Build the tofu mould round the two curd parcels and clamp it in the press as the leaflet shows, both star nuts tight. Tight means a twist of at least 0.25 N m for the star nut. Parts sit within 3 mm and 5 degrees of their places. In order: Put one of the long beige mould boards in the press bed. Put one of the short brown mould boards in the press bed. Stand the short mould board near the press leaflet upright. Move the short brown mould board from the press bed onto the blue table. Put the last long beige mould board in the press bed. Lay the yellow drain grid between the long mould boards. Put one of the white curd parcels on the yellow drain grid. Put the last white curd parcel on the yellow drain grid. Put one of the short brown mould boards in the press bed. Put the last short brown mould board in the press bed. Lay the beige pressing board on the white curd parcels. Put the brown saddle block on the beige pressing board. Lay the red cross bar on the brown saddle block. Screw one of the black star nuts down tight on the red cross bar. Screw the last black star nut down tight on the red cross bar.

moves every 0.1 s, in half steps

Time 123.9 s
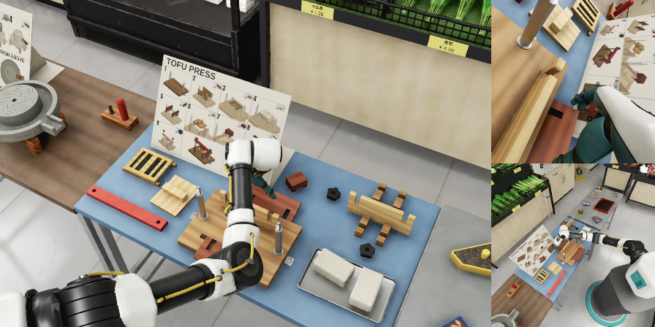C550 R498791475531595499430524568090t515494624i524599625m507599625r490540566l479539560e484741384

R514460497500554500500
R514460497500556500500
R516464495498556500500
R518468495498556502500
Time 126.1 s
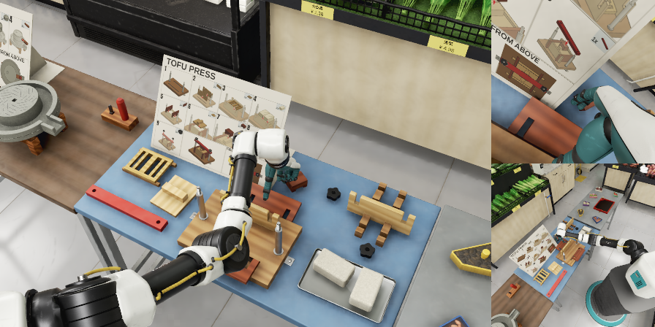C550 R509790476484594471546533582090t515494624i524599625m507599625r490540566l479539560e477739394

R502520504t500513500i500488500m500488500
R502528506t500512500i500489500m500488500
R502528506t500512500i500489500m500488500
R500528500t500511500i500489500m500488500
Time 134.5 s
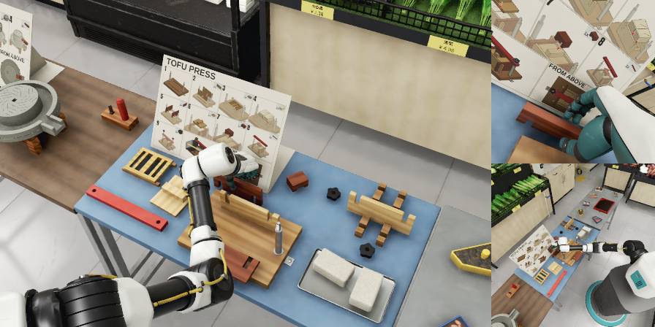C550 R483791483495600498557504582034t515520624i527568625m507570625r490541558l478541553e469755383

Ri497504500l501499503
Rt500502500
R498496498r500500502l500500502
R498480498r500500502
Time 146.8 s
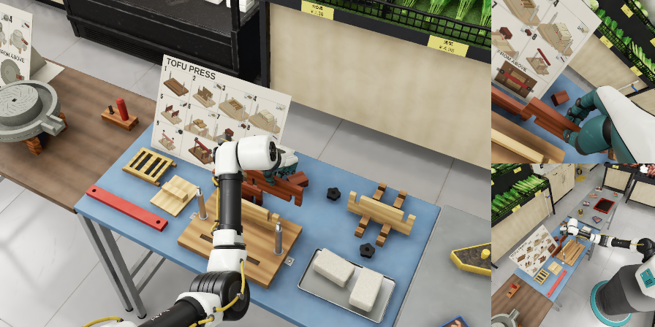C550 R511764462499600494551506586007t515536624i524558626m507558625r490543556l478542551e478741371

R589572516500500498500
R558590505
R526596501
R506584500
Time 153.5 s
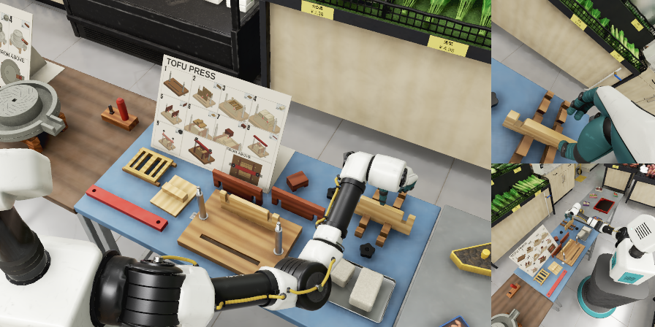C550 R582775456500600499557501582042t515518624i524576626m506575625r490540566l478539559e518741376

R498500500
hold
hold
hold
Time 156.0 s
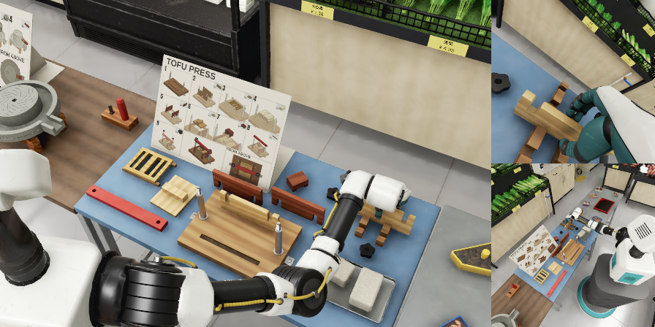C550 R580790455500600500550500587035t515522625i524572626m506572625r490540566l478539559e516744374

Rt500504500i500493500m500495500
Rt500504500i500494500m500495500
Rt500504500i500493500m500495500
Rt500505500i499493500m500495500
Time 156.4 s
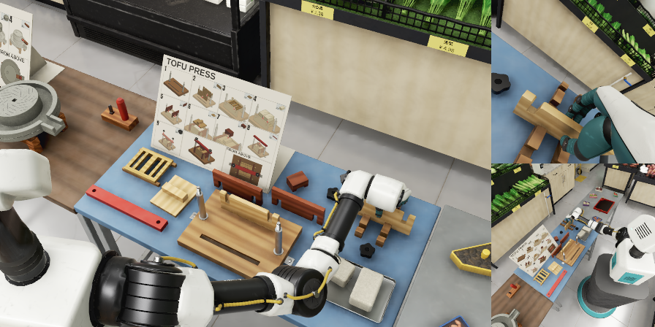C550 R580789455500600500550500587023t515527625i524563626m506565625r490540566l478539559e516744374

Rt500505500i500493500m500495500
Rt500505500i500493500m500495500
Rt500505500i500493500m500495500
Rt500505500i500493500m500495500
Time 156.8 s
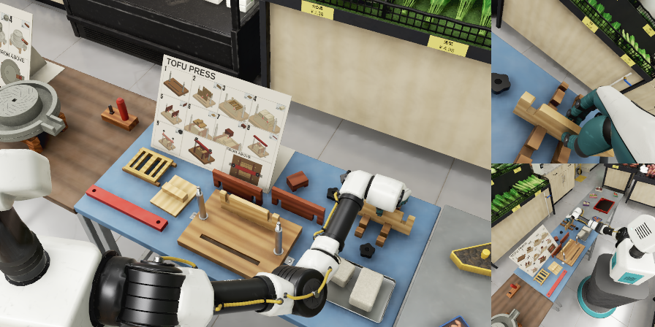C550 R580789455500600500550500587011t515532625i524556627m506559625r490540566l478539559e516744374

Rt499500500i499498499m500495500
Rm500495500
R498498498m500495500
R498492500t500504499i500497499m500499500
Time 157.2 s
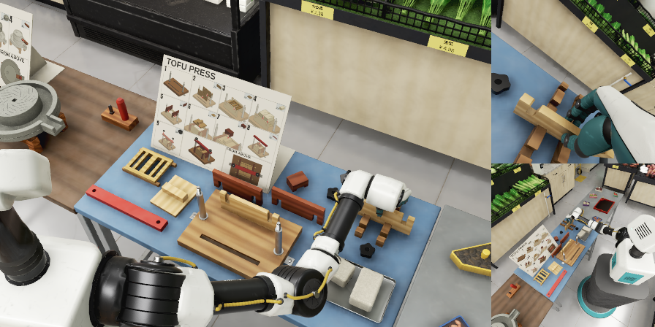C550 R580789455500600500550500587010t515530625i523555626m506555626r490540566l478539559e516744374

R496476500t501512497i499494498m500497498r500500499
R496452500t502520494i498491497m500494496r500500497l501500497
R490422498500498500500t502525491i497488495m499490494
R482400497498496502500r500500497
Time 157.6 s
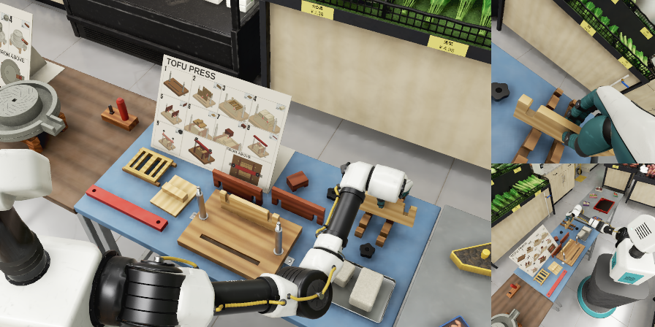C550 R579778455500600500549500587007t515533624i523554626m506555625r490540563l479539557e519743372

R466386492496494502500r500500497l501501498
R450388490496492504500t503522492i498487495l501501498
R431402485494488506500r500500497l501501498
R419416484492486508500r500500497l500500498
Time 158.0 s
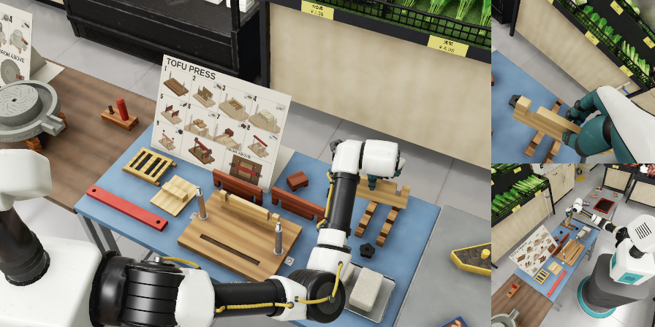C550 R568756453497600496543505590006t515533624i525554626m506555625r490540560l479540554e524737367

R418436488492486510500
R426452493492488508500i496489496r500501497l500500498
R442468495494492506500
R458480496496494504500
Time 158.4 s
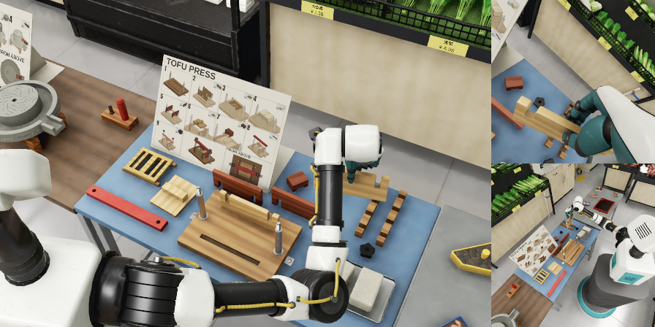C550 R554747451494599491536511593007t515533624i524554626m506555625r490541557l479540552e525735367

R478490499498496504500i497488495r500501499l500501499
hold
hold
Rm500489494r499501499l500501499
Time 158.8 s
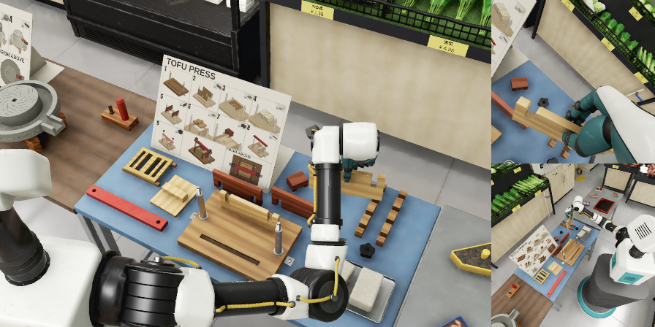C550 R553746451492599490535512593007t515533624i525554626m506555625r490541557l478541551e525735367

hold
B501506496
B502516490
B503528483
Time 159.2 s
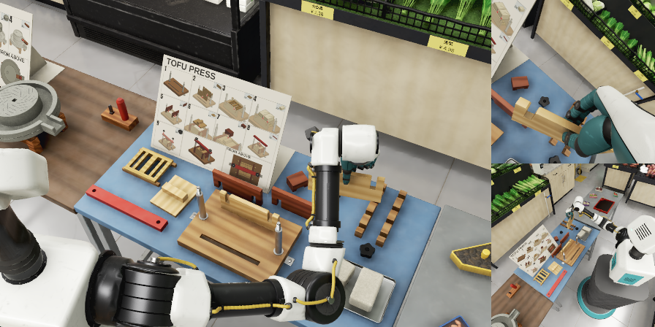C550 R551747449492599490536512592006t515533625i525553626m507555625r490542556l478542551e523735367

B505539477
B506548471
B507555466
B509561462
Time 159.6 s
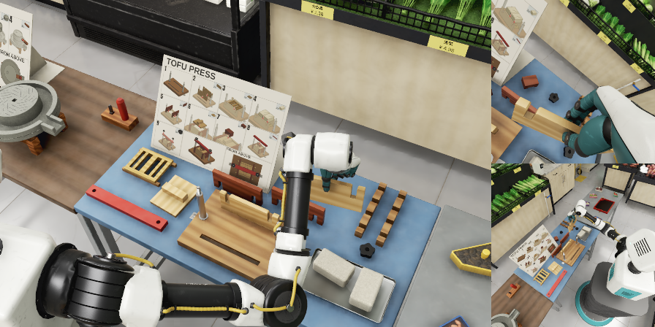C550 R539746443491599491545512589006t515533625i525553626m507555625r490542556l478542551e505735363

B510565459
Rt504523492r500501500 B510567459
B509567459
B509564461
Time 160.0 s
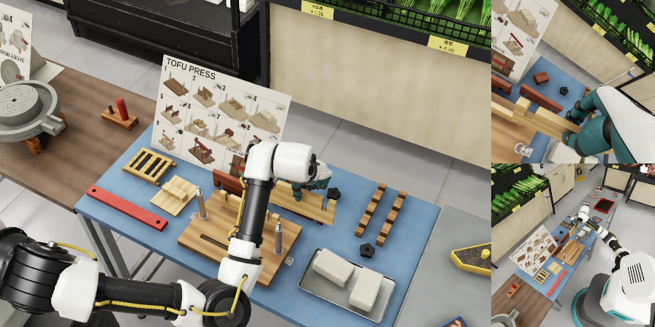C550 R522746436490599492555512583007t515533625i525553626m507555625r490543556l478542551e479735361

B508559463
B508554466
B506545472
B505536478
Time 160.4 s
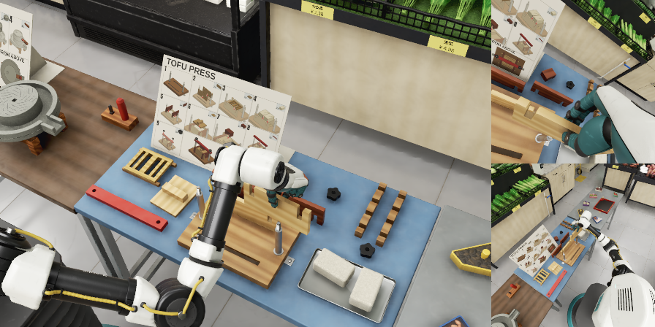C550 R509746433490599493562512577007t515533625i525554626m507555625r490543556l478542551e458735361

B503524485
B501513492
hold
hold
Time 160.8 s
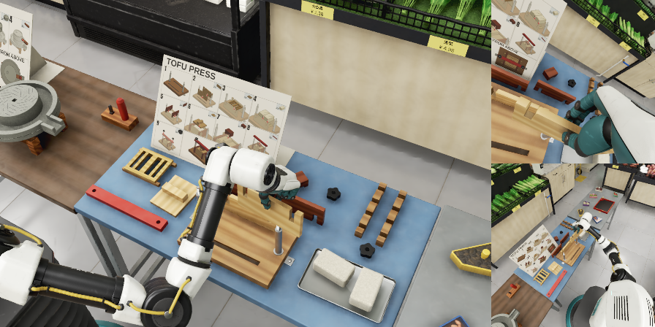C550 R506746432489599493564512576007t515533625i525554626m507555625r490543556l478542551e452735362

hold
hold
R494498502
R484504501498498502500t505523492i496488495
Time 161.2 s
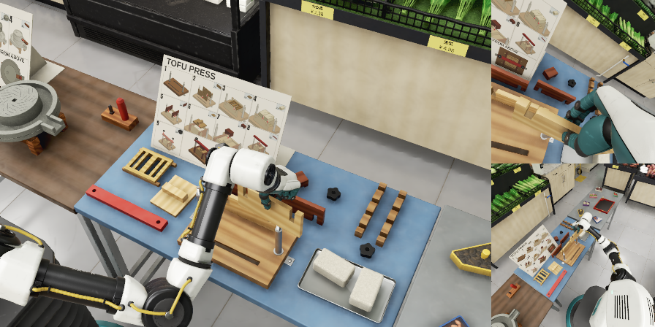C550 R506747432489599493564512576007t515533625i525554626m507555625r490543556l478542551e452735362

R472514505498496502500
R449530510496492504500
R431544513494488508500
R419558514494488510500
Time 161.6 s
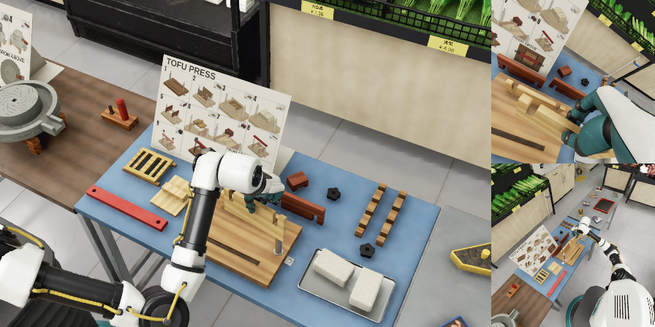C550 R495754434486598489558517579007t516533625i523554626m507554625r490543556l478542551e450739360

R419572512494488508500
R429582511494488506500
R445584511494490506500
R463582510496494506500
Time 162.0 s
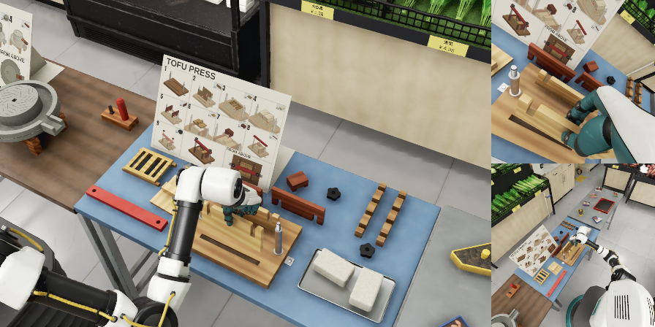C550 R481771436483597483551523583007t516533625i523554626m507554625r490543556l478542551e442749360

R478574505498496502500
R490556502
R496536500500500500500
R498518500
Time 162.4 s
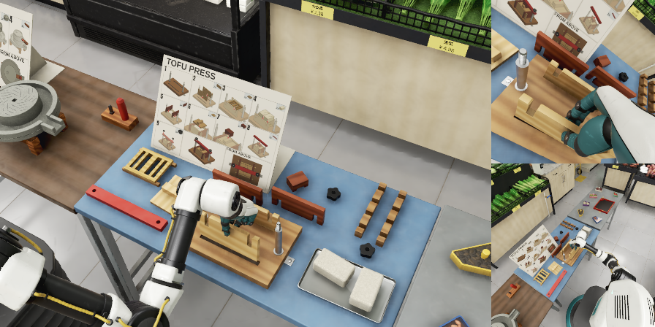C550 R480781436482597483550524583007t516533625i523554626m507554625r490543556l478542551e436755360

Rt503523492
hold
hold
R504500502503500512500
R508502502507500524500
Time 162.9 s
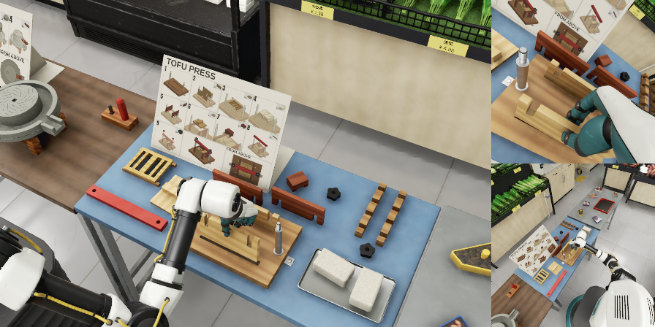C550 R480782436479596483549525583007t516533625i523554626m507554625r490543556l478542551e437755360

R508506500507500520500
R502510500
R498512500
R496510500
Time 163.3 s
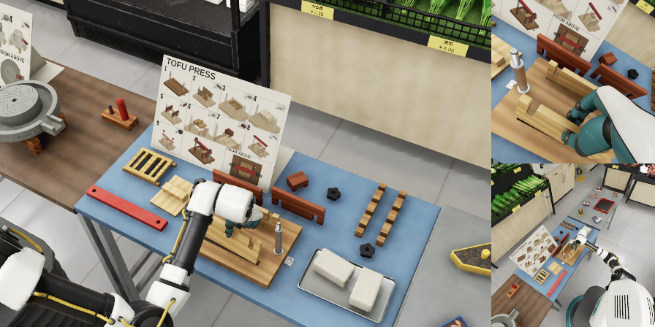C550 R481784436471595486547527584007t516533625i523554626m507554625r490543556l478542551e439753359

R498506500500498498500
R500504500500494498500
R500502500502492498500
R498502496506494496500t502523492
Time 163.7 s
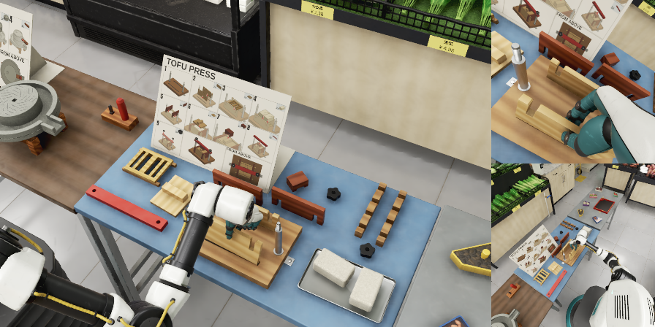C550 R481785436472595486544526586007t516533625i523554626m507554625r490543556l478542551e439753359

R496502490512496491500
R495504486517500489500
R493506488517502487500m498491496
R492506492513504487500
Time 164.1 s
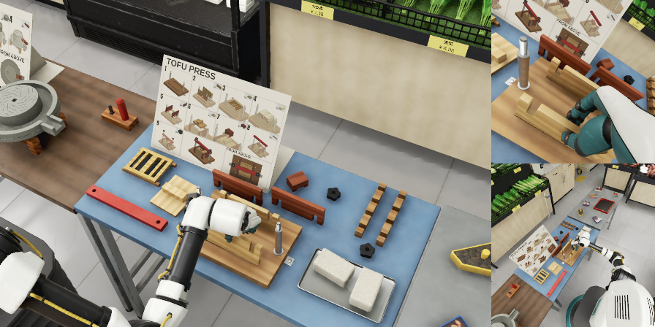C550 R480786434479598495545514588007t516533625i523554626m507554625r490543556l478542551e439749347

R490508492511502486500
R490506494509502488500
R492506496506500490500
R494504498504500494500
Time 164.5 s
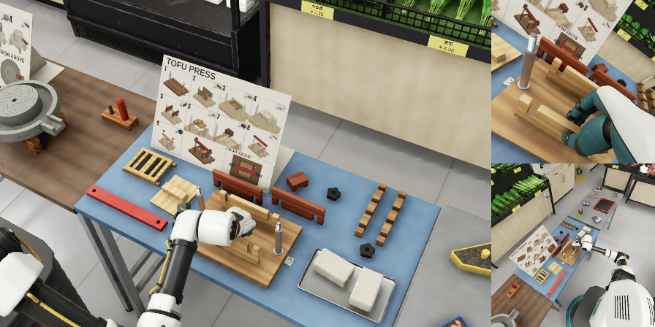C550 R479787433487599502547504588007t515533625i523554626m505554625r490543556l478542551e438747339

hold
hold
hold
Rt501512497i499494498m500496498
Rt501500500i500499500m500499500
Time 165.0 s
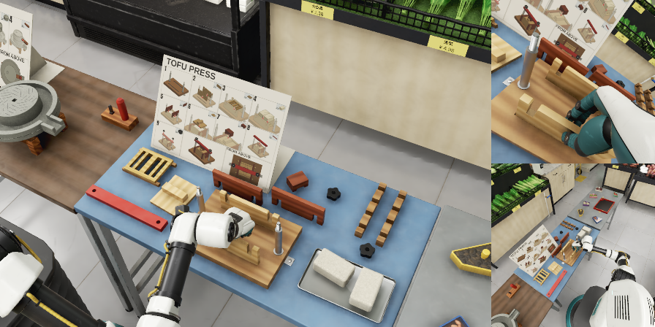C550 R479787433489599503547503588007t515532625i523554626m505554625r490543556l478542551e438746338

Rt500498500i500502500m500502500
Rt500496500i500504500m500504500
Rt500492499i501514499m500512499r500499502l500499501
Rt500479499i499521499m500522500r500497503l501497503
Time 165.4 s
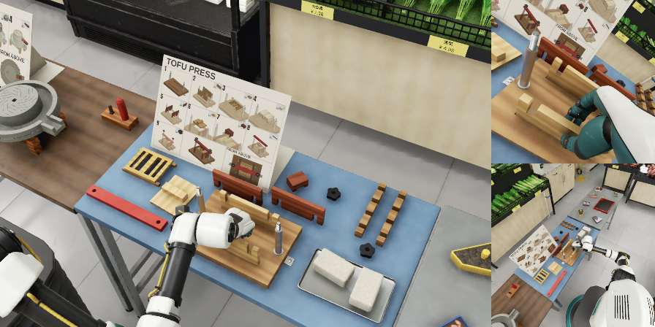C550 R479787433488599503547503588022t515526625i524563626m505562625r490542557l478541551e438746338

Rt500472499i500532499m501527501r500498506l500499504
Rt500479500m501525501r500499504l500499503
Rt500490500m501516500r500500503l501499506
Rr500500502
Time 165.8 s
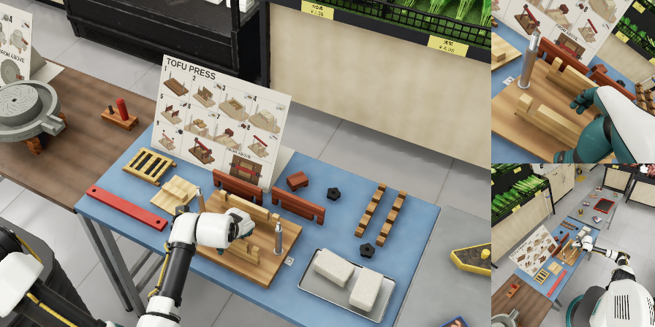C550 R479787433488599503547503588073t515502625i523591625m506590626r490540562l479539557e438746338

Rr500500502
Rr500500502
R498488500r500500502
R498466500r500500502
R505446514500490500500r500500502
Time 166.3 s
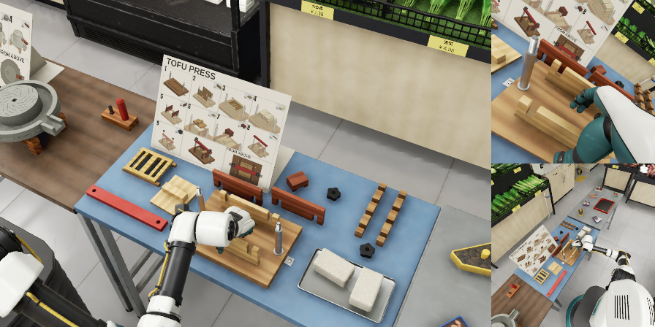C550 R479786433488599503547503588074t515502625i523591625m506592626r490540565l479539559e440744337

R514440543498470498500
R513450571498452496500
R496468588500442496500
R476484593500440496500
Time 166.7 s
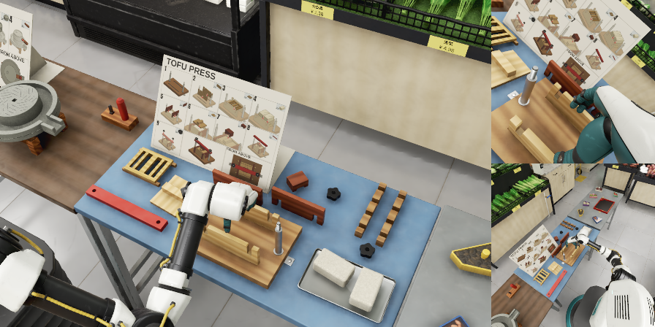C550 R481774445490599499519503598074t515502625i523591625m506592626r490540566l479539559e441750358

R457494596500438494500
R441500597502440494500
R425502597502442494500
R418504590502446494500
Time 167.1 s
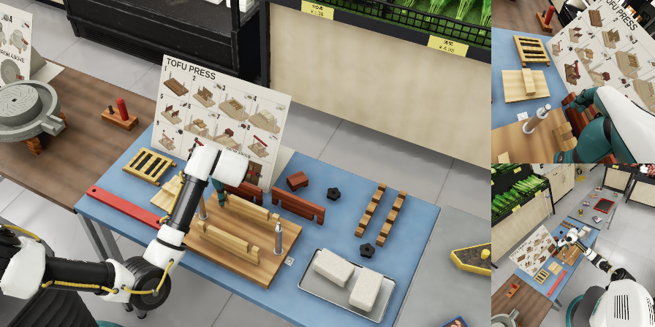C550 R470774465494600497476502597074t515502625i523591625m506592626r490540566l479539559e433755388

R410506586502450496500
R406510580502456498500
R400514577502460498500
R400516573502462496500
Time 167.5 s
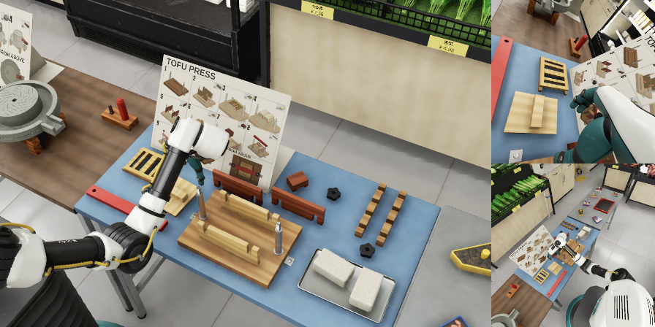C550 R451776483497600497446501584074t515502625i523591625m506592626r490540566l479539559e420754409

R401516571502464496500
R399518569502466498500
R399522565502468498500
R397528563504470498500
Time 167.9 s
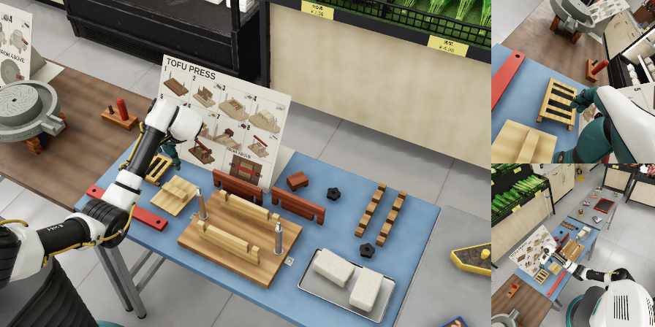C550 R433779496499600497428501570074t515502625i523591625m506592626r490540566l479539559e406751423

R395534561504470500500
R405540554502474500500
R420546548502478498500
R442546533502486498500
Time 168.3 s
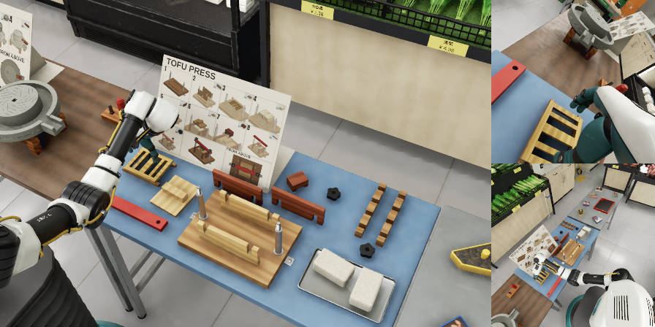C550 R411788509500600499415501552074t515502625i523591625m506592626r490540566l479539559e395745432

R467544516
R488532503502498500500
R496514500
hold
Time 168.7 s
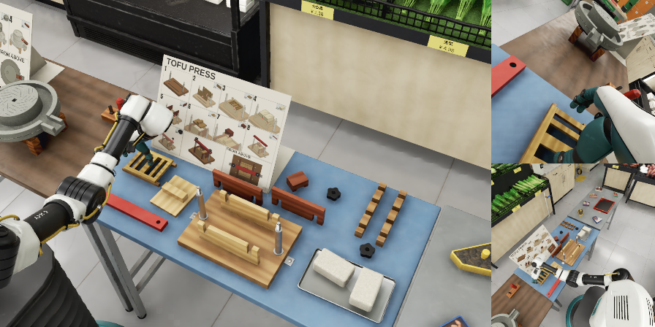C550 R407795511500600500413501549074t515502625i523591625m506592626r490540566l479539559e393744433

hold
hold
R498514498
R500526498
R500530496
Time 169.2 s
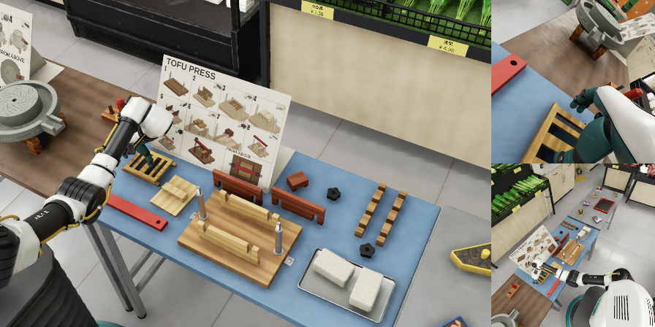C550 R407798511500600500413500549074t515502625i523591625m506592626r490540566l479539559e393744433

R498524498
hold
hold
R500500498
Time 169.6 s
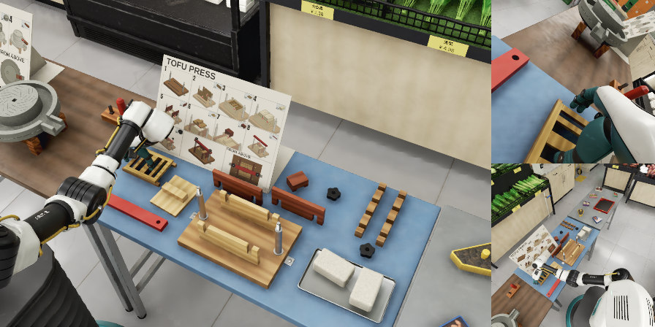C550 R406801511500600500413500549074t515502625i523591625m506592626r490540566l479539559e394744433

hold
hold
R498500500
Rt500510500i500494501m500490500
hold
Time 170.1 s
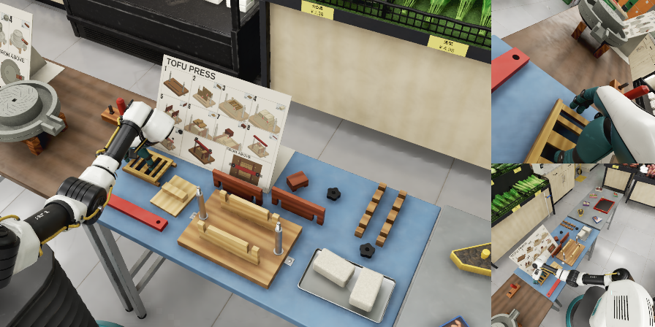C550 R407801511500600500413500549067t515506625i523588626m506587626r490540566l479539559e394744433

Rt500504500i500495500m500495500
Rt500499500i500501500m500499500
Rt500510500i500497500m500494499r500500499l500501499
Rt501523498i500492500m500489498r500500497l500500498
Rt501531496i499486499m500485497l501500497
Rt501529496r500500497l501500497
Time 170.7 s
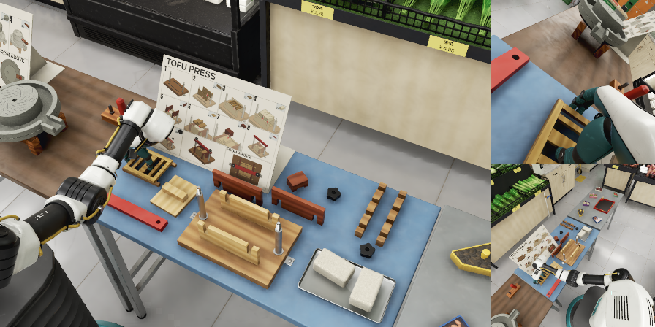C550 R407801511500600500413500549063t516509625i524586626m506586626r490540564l479539557e394744433

R498498498t501530495i499485499m500483497r500500497
R498496498r500500497l500500498
R498488500r500500497l500500498
R498474500r500500497l500500498
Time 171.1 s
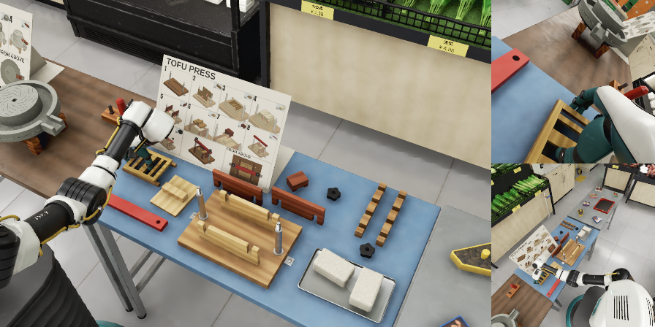C550 R407800511500600500413500549062t515509625i524586626m506586625r490540560l479539555e393744433

R500450498500502500500
R502426496500504500500r500501498l500501498
R506404494500508500500
R512396491500512500500
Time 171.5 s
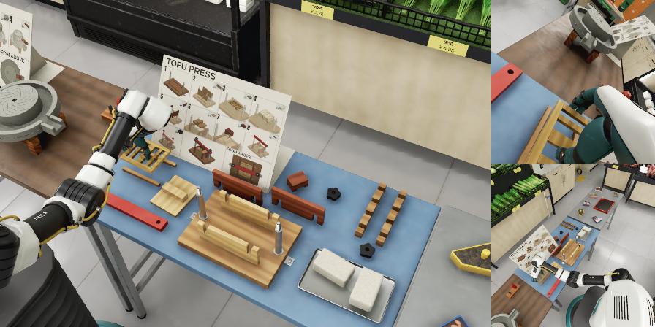C550 R407786511500600500415500552062t515509625i524586626m506586625r490541558l479540552e392745432

R523396483498518500500r500501498l500501499
R535402478498526500500
R539414478500530500500
R539430478500530500500t502530495r499502499l500501499
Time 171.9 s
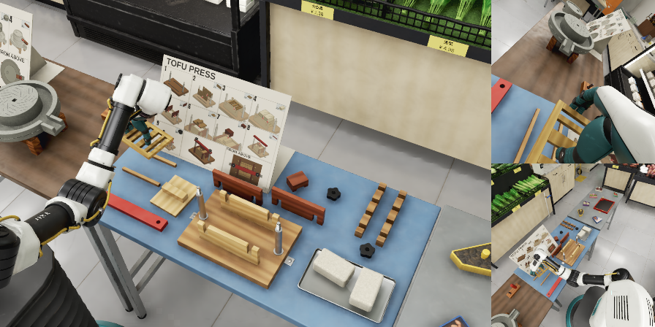C550 R414765507501600500425500566062t515509625i524586626m506586625r490541556l478541551e394745432

R531452481498524500500
R523468485498518500500
R512484491500512500500
hold
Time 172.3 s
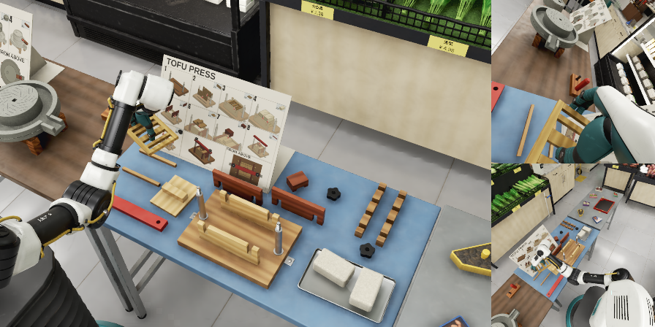C550 R419758504500600500434500575062t516509625i524586626m506586625r490543556l478542551e397745431

hold
R498500500
hold
B500499500
B499496502
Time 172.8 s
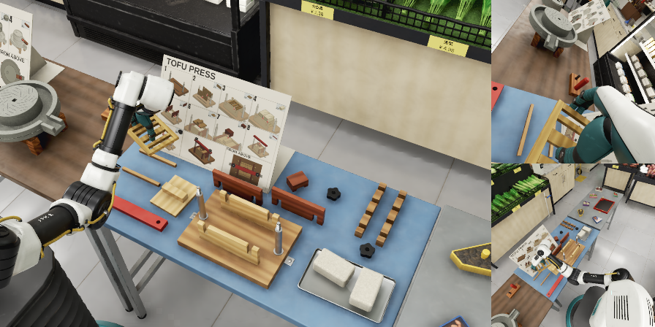C550 R420758504500600500435500576062t516509625i524586626m506586625r490543556l478542551e397746431

B497491504
B495485506
B493480508
B492476510
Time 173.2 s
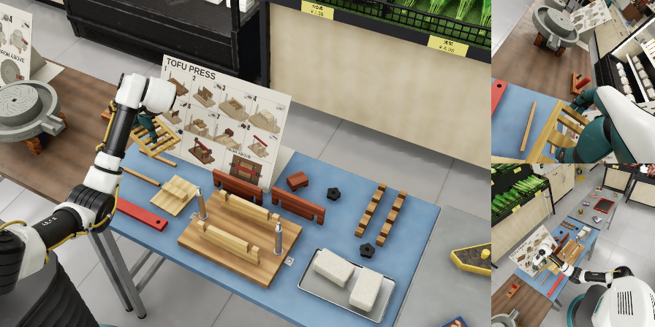C550 R421758501500600500434500575062t516509625i524586626m506586625r490543556l478542551e400746427

B491472512
B490467514
B489464515
B488460517
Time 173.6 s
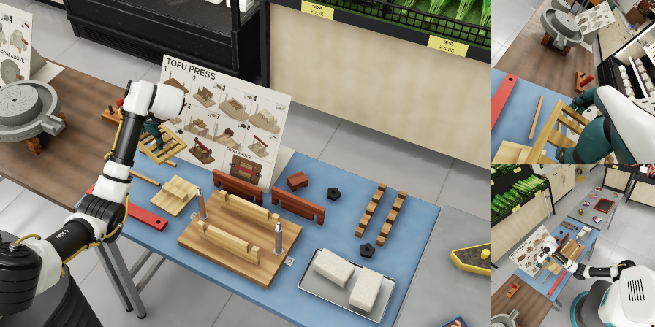C550 R427758494500600500431500572062t516509625i524586626m506586625r490543556l478542551e408746420

B487457518
B485454519
B485452520
B484449521
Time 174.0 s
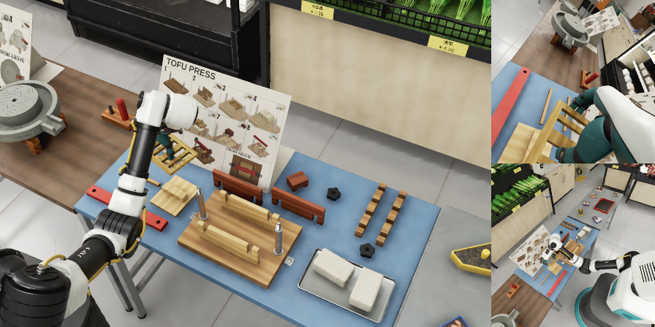C550 R434758484500600500427500568062t516509625i524586626m506586625r490543556l478542551e420746409

B484449521
B484447522
B484446523
B484446522
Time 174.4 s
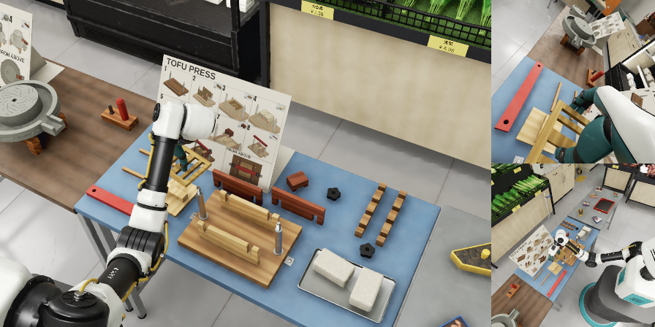C550 R444758474500600500423500564062t516509625i524586626m506586625r490543556l478542551e435746398

B483447522
B484448522
B484449521
B485451520
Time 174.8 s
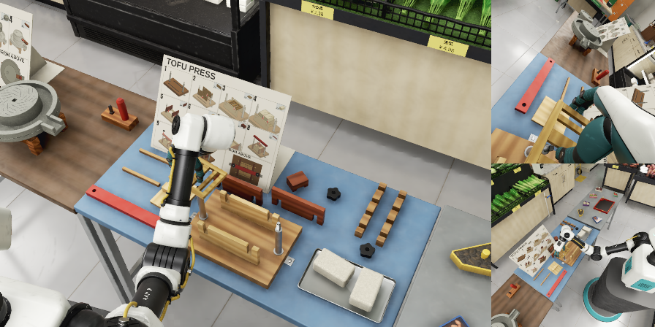C550 R454758463500600500419500559062t516509625i524586626m506586625r490543556l478542551e450746387

B486454520
B487457518
B487459517
B488463516
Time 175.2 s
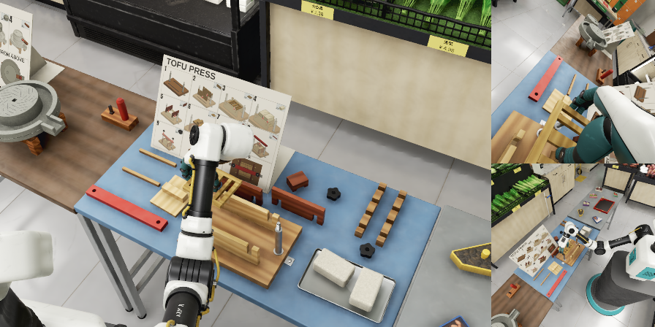C550 R464758456500600500416500554062t516509625i524586626m506586625r490543556l478542551e463746379

B490467514
B491471512
B492475510
B493480509
